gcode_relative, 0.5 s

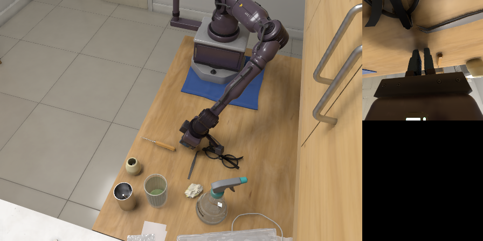R 447 -20 24, -4 -36 -93, 99 -12 0, 10. Camera 950 95 845, -57 -16 -81, -29 96 2

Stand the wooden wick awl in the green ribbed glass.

G91 G1 X25.5 Y-31.7 Z17.6 A0.0 B0.0 C0.8 S40.2
